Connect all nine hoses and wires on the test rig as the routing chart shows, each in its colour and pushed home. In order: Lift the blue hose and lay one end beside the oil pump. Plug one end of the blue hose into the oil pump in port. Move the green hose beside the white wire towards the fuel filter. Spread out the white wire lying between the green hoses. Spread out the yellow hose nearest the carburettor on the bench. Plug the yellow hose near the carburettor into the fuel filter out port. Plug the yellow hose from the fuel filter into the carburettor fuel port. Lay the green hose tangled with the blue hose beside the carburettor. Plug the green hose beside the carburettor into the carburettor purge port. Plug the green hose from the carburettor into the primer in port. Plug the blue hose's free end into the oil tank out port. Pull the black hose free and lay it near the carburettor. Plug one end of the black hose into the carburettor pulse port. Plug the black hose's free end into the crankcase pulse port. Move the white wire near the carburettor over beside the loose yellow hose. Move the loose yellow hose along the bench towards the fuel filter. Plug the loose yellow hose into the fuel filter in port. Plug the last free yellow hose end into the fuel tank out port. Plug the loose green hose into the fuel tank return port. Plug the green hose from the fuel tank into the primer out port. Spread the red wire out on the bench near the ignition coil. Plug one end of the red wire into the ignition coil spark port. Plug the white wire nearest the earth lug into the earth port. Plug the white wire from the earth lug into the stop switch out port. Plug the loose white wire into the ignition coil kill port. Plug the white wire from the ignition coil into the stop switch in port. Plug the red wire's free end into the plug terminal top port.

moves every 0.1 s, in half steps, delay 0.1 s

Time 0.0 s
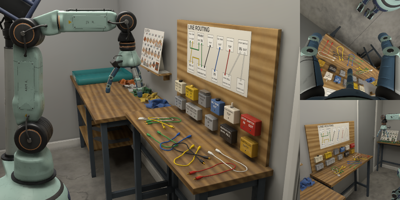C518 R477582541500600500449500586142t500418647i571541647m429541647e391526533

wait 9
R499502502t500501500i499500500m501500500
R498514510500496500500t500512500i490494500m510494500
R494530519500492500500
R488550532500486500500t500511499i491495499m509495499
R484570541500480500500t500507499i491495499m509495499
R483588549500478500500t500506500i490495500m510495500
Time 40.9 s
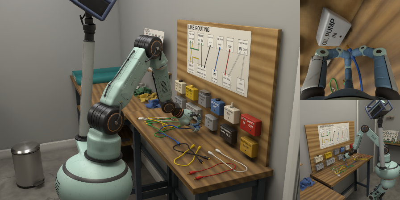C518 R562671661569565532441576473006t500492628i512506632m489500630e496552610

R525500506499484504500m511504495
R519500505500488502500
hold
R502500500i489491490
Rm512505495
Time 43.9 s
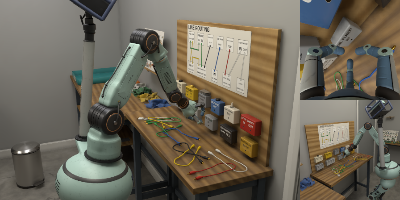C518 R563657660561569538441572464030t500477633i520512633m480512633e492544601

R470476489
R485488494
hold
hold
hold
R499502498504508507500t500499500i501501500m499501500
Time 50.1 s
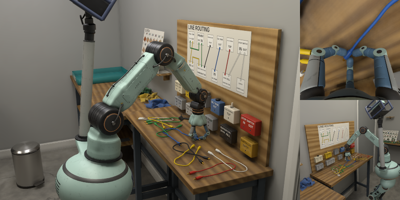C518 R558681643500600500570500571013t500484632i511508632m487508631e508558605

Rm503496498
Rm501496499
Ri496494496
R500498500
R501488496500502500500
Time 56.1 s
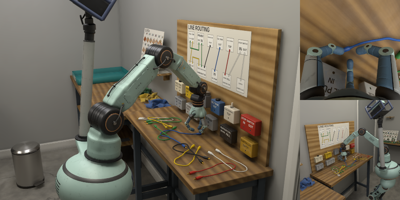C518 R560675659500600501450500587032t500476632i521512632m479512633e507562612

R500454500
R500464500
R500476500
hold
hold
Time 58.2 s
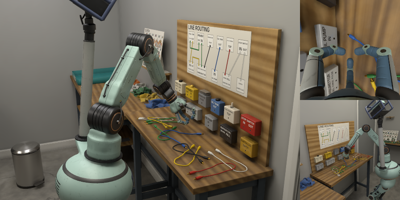C518 R550663663563577490424563517025t500479633i518510633m483510633e486550617

hold
hold
hold
hold
R514510495500498500500
R530518487
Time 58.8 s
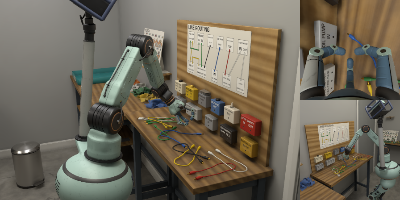C518 R549664663565575490426566512025t500479633i518510633m483510633e486551619

R546526480500496500500
R556534474500494500500
R551540477502494500500
R537542482502496500500
R519536490500498500500
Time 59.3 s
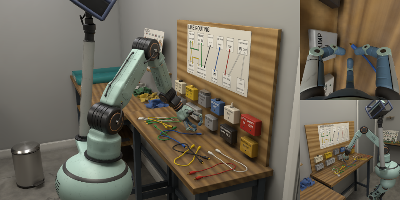C518 R561672658565576492425566509025t500479633i518510633m483510633e493555618

R505530497
R500516500
hold
hold
hold
hold
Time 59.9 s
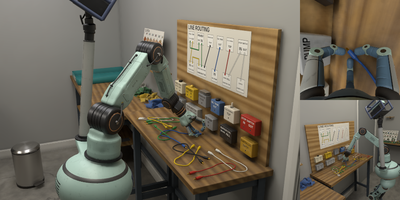C518 R564679657565576493425566508025t500479633i518510633m483510633e497559620

R498504500500498500500
R498508501
R498508500
hold
R500506500t500505500i496500501m504499501
hold
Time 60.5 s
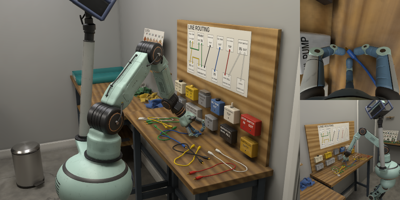C518 R563679657565576494425565508024t500479633i518508632m482508632e497559620

Rt500505500i495500500m505499500
Rt500504500i495499500m506499500
Rt500504500i495499500m505499500
Rt500504500i495499500
Rt500501499i497500498m503500498
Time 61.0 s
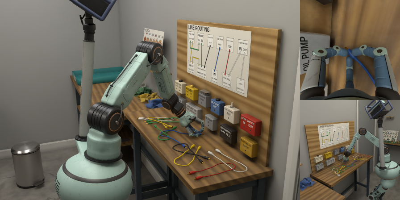C518 R563679657565576494425565508011t500487633i513505633m488505633e497560620

Rt500503497i493498495m507498495
Rt500505495i489496492m511496491
Rt500506496i488496492
Rt500504498m512496492
R500502500498500491500t500502499i488496491m512496491
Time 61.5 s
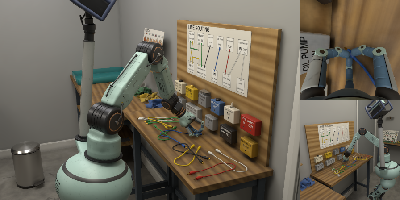C518 R563679657565576494425565508008t500491629i513504632m488504632e497560620

R500500500498500483500t500501500
R498498501499500479500m513496491
R498498501497500477500i487497491
R498498500497500477500m513497491
R498494501499500479500
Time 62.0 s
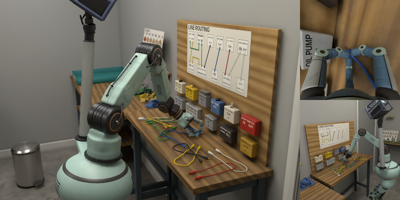C518 R563679657574567493433574507007t500491629i513504632m488504632e496562624

R498492501499500485500t500501501
R500488500
R500480500500500502500i487497490
R500474500500500508500
R500476500502500511500m514498490
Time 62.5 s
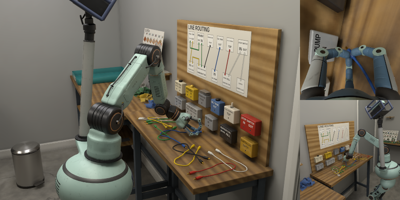C518 R563675657581558492442582506007t500491629i513505632m488504632e494562625

R502480499502500509500t500500501
R502484499
R500490498500500502500i486496490
R500496500
hold
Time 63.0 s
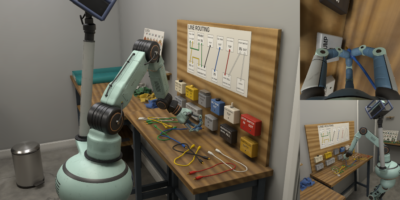C518 R563671657577563493438578506007t500491629i513505632m488504632e493557621

Rm515498490
Ri486497489
hold
R505500505500490500500m515499490
R510500511500478500500t500499502
R513500513500470498500
R513500515500466498500
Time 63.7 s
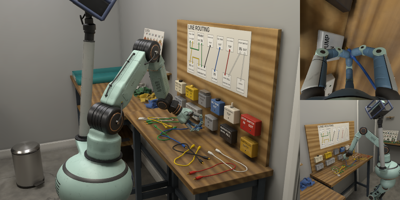C518 R564671658578563496437578503007t500491630i513505632m488504632e493557620

R509500514500468498500
R505500512500476500500
R505500505500486500500t500501500
hold
hold
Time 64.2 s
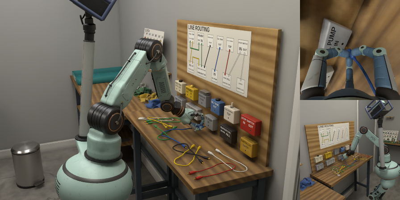C518 R567671662577562517440579486008t500490631i513505632m488505632e496556616

hold
hold
hold
hold
hold
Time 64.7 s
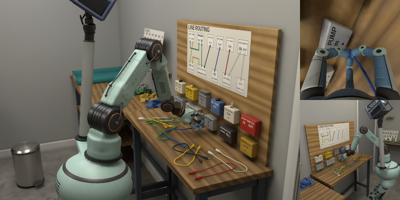C518 R567670662577562517440579486008t500490631i513505632m489505632e496556616

R506498501
R512496503500498500500
R514496503
R514496501
R510498502i487497491
